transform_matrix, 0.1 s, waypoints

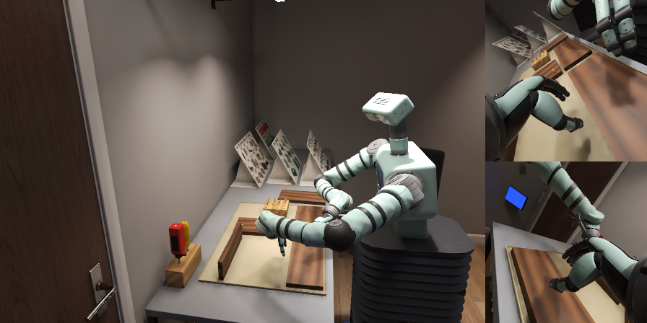R 344 170 106, 17 47 -87, 71 56 44, 45, tips 13 11 104, 18 68 105, 4 68 105. L 475 185 68, -23 -5 -97, -8 100 -3, 49, tips 13 -9 104, 18 -70 105, 4 -70 106. Base. Camera 349 1390 821, 21 -93 -31, -98 -21 -4
right matrix: -0.687 0.708 0.165 0.344 0.686 0.555 0.471 0.170 0.242 0.437 -0.866 0.106; gripper: 0.045; thumb: 0.013 0.011 0.104; index: 0.018 0.068 0.105; middle: 0.004 0.068 0.105
left matrix: -0.971 -0.079 -0.228 0.475 -0.070 0.996 -0.046 0.185 0.231 -0.029 -0.973 0.068; gripper: 0.049; thumb: 0.013 -0.009 0.104; index: 0.018 -0.070 0.105; middle: 0.004 -0.070 0.106
base: 0.000 0.000 0.000

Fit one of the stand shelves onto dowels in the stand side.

right matrix: -0.692 0.702 0.168 0.329 0.684 0.562 0.465 0.193 0.232 0.437 -0.869 0.072; gripper: 0.044; thumb: 0.013 0.011 0.105; index: 0.018 0.067 0.105; middle: 0.004 0.069 0.105
left matrix: -0.961 -0.090 -0.261 0.470 -0.078 0.995 -0.057 0.187 0.265 -0.034 -0.964 0.053; thumb: 0.013 -0.008 0.104
